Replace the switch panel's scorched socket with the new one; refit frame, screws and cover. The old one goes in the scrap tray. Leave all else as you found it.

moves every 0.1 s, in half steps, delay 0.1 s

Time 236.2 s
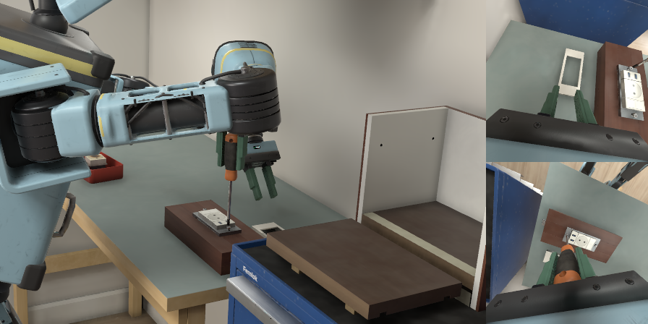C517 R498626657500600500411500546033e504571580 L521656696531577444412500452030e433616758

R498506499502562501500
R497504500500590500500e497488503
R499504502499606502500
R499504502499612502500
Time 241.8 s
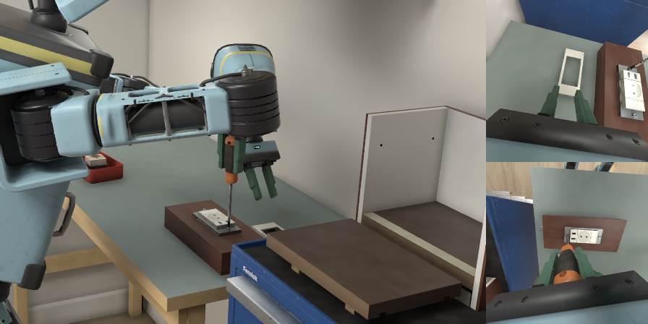C517 R498627657501600501429500571033e504572580 L521656696531577444412500452030e433615758

R499506502500616500500e497486503
R499506502500618500500
R499506502502622501500
R500506503502622501500e497486503
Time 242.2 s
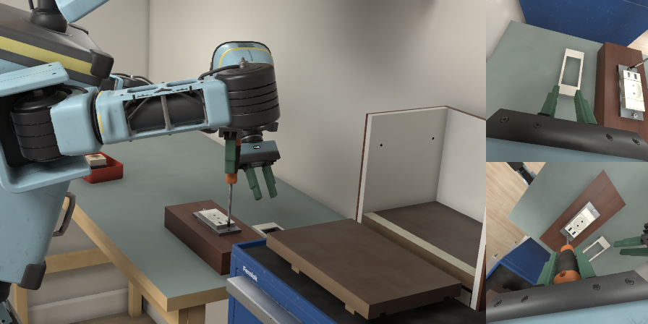C517 R498627658501600500515500599033e503569581 L521656696531577444412500452030e433615758

R500506503502622501500
R500506503500622500500
R502506501500624500500e496486505
R502506501502624501500
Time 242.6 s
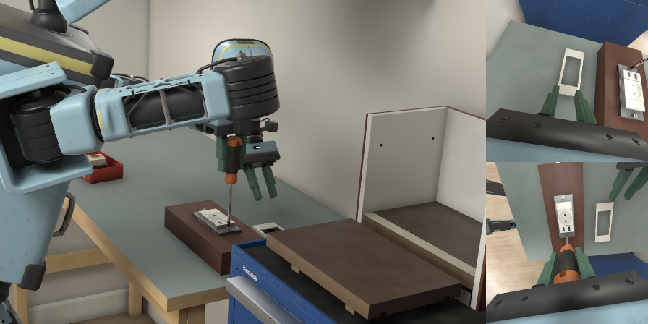C517 R499627658501600499587499550033e503566582 L521656696531577444412500452030e433616758

R503506500502622501500
R503506500502622501500e494480500
R502506501500622500500
R500506500500622500500
